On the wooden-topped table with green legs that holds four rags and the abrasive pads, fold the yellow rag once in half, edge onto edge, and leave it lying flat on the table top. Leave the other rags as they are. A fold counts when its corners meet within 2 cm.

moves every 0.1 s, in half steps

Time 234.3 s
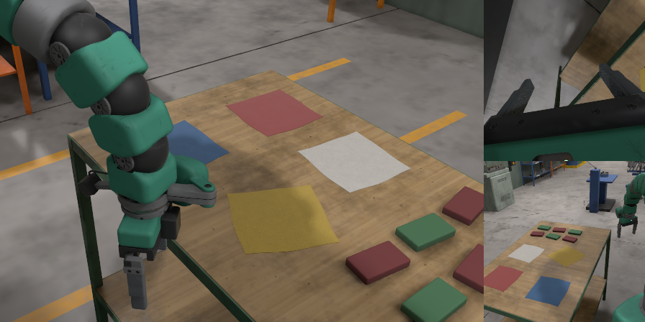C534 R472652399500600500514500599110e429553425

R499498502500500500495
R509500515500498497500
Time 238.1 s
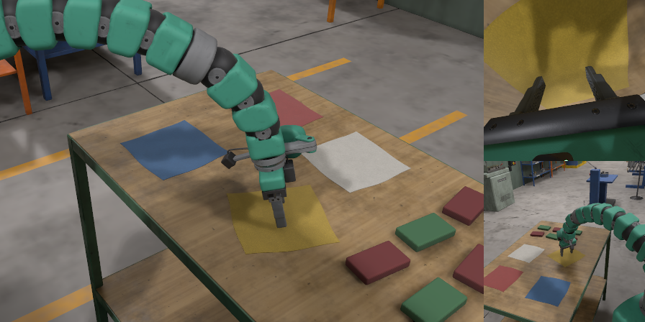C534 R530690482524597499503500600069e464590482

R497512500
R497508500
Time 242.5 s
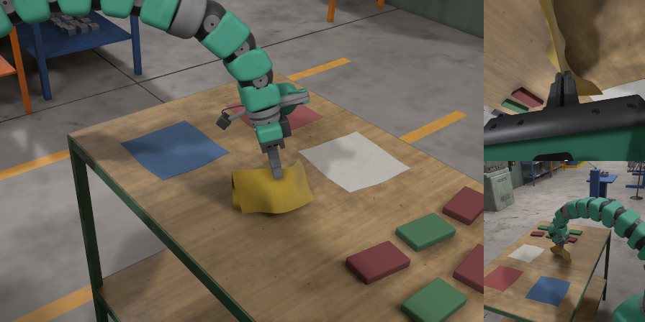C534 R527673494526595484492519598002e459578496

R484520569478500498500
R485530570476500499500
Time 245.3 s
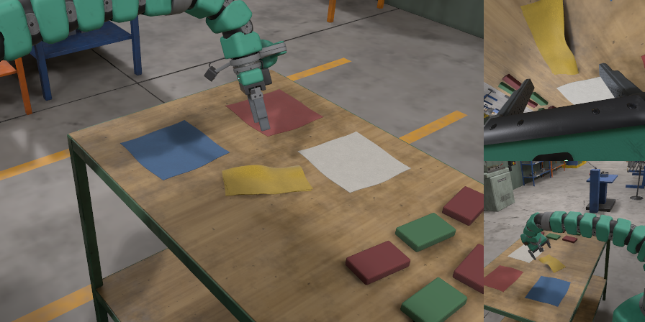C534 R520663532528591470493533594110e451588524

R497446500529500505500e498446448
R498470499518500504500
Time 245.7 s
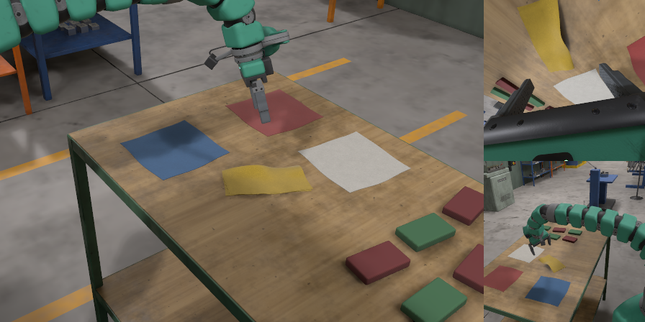C534 R520657532526594481492522597110e451580517

hold
R493520492507502511460
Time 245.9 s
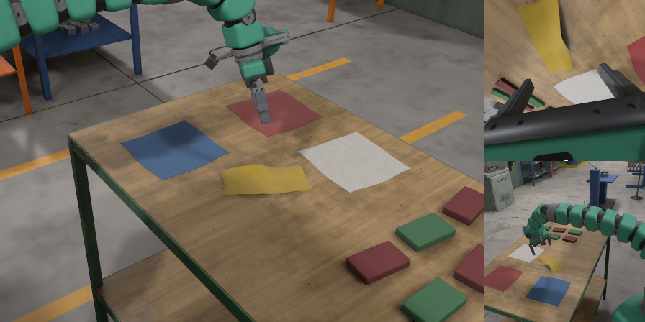C534 R520658532526595481492522597110e451580517

R489544481515502520460
R488564470517502524460
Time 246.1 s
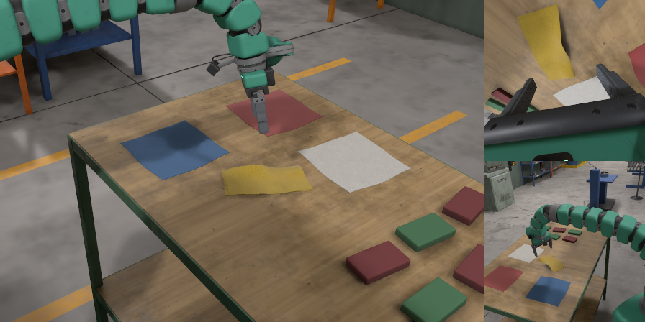C534 R519664529517598487491515598086e454583513

R484572472519502525460
R485574470520504523460
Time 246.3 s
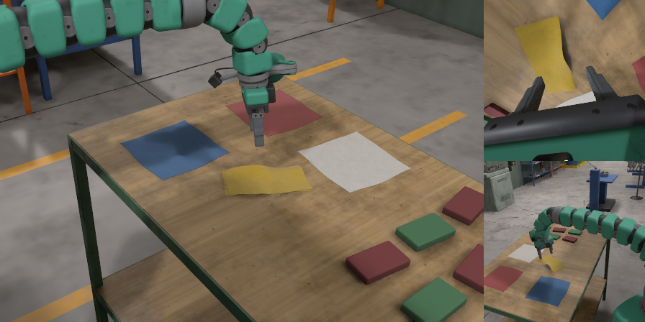C534 R517672526508599493491508599070e458589508

R488572467518504522460
R487562477512502514460
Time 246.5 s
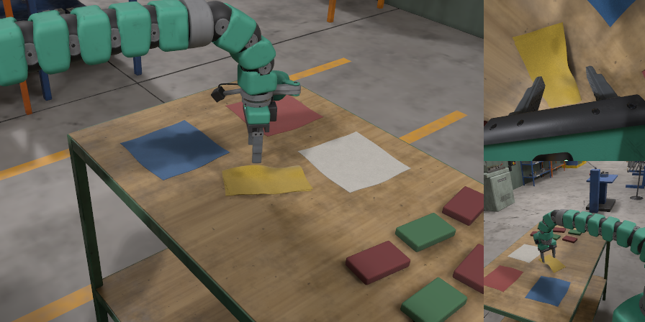C534 R516680523500600499492501600070e461595502

R494548485505500504460
R496538492
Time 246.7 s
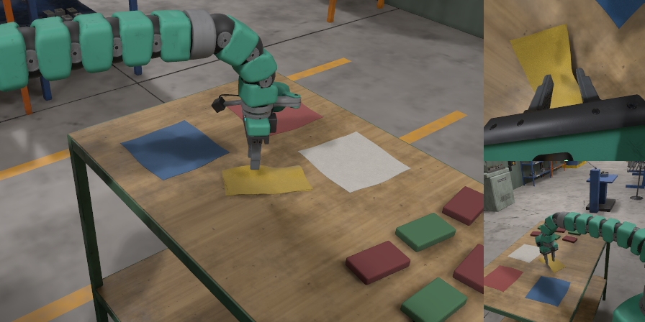C534 R516685521500600500492500600030e463599499

R497536498500500500469
R498530499
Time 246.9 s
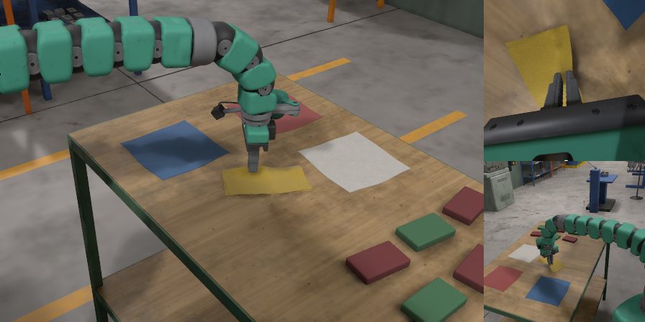C534 R515689521499600500492500600007e463602499

R499520502
R500510500
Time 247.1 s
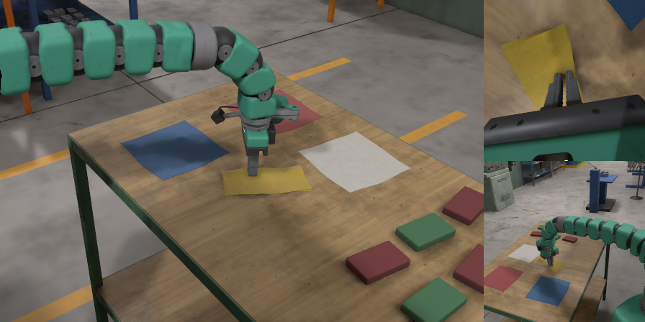C534 R515691521499600500492500600007e463604499

R500504500
hold
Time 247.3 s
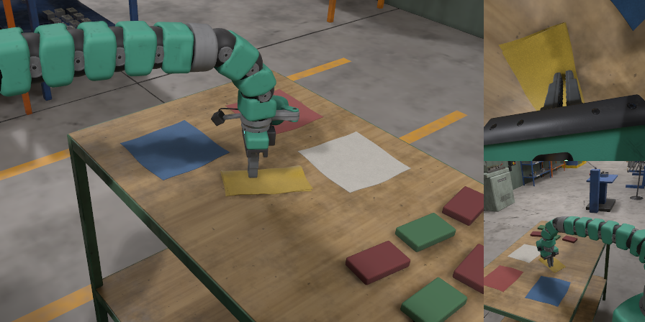C534 R516692521500600500492500600007e463604499

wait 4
R499496502
hold
hold
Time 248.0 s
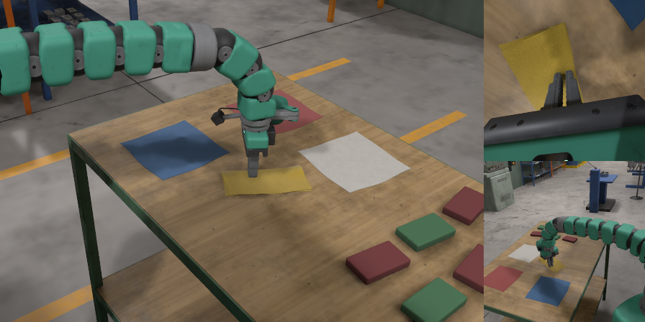C534 R516692521500600500492500600007e463604499

hold
R500484500
R499466502500500500538e495488496
